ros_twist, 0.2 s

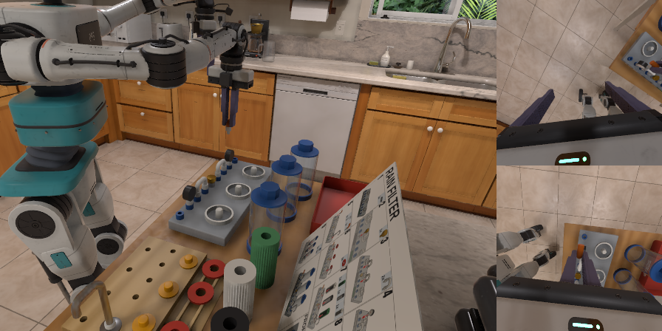R 522 -19 185, -2 0 -100, 86 -51 -2, 14. L 460 253 295, 0 0 -100, 21 -98 0, 128. Base. Camera 422 -960 536, 16 87 -47, 99 -15 5

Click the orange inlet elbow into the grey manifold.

right_twist: {linear: {x: 0.085, y: 0.058, z: -0.191}, angular: {x: 0.00, y: 0.00, z: 0.00}}
right_gripper: {position: 0.000}
left_twist: {linear: {x: 0.000, y: 0.000, z: 0.000}, angular: {x: 0.00, y: 0.00, z: 0.00}}
left_gripper: {position: 0.128}
cmd_vel: {linear: {x: 0.000, y: 0.000}, angular: {z: 0.00}}
